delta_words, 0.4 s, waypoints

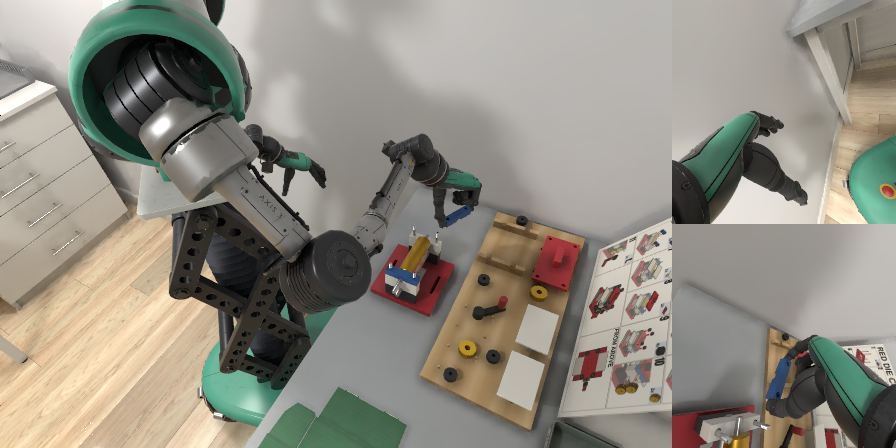R 199 676 653, 13 96 -23, 85 1 53, 43, tips 15 7 125, 15 87 125, 6 44 63, -10 42 56, -22 42 51. L -176 835 954, 0 100 0, -97 0 -24, 96, tips 15 12 123, 21 -106 124, 4 -106 125, -13 -107 122, -28 -104 102. Base. Camera 1579, -7 72 69, 100 9 0

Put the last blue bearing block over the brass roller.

R left 11 up 24 near 5 ccw 38 close 15t501519499i501481499m500500500r500500500l501499500 L right 0
